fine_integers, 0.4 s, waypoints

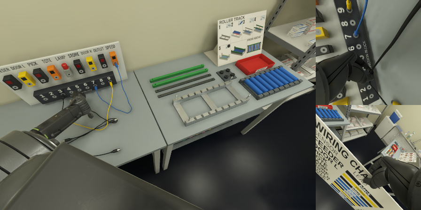R 288 -726 1273, -16 11 -98, 83 -52 -19, 0, tips 12 33 104, 18 43 105, 3 43 104, -11 41 102, -23 41 92. L 371 643 901, -22 78 -59, -97 -26 1, 1, tips 11 -30 105, 13 -50 106, 6 -37 53, -8 -36 47, -18 -35 43. Base. Head 23 54. Camera 118 27 1532, 53 23 -81, 39 -92 0
28761,-72630,127272,-25944,-14386,1292,0,1213,3339,10362,1787,4333,10492,300,4268,10379,-1128,4083,10188,-2326,4119,9167,37092,64276,90084,-18967,14651,9820,132,1057,-2994,10477,1318,-5022,10600,586,-3749,5316,-815,-3611,4740,-1820,-3537,4319,0,0,0,4005,9509

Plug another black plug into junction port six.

28746,-72614,127362,-25947,-14384,1310,0,1310,6247,8677,1589,2161,9204,390,3709,10110,-948,3583,9987,-2323,4104,9161,37684,63199,92462,-19101,18750,9107,0,1263,-4356,10021,1511,-3677,10155,584,-3746,5264,-818,-3655,4690,-1796,-3543,4317,-1,15,0,4000,9509
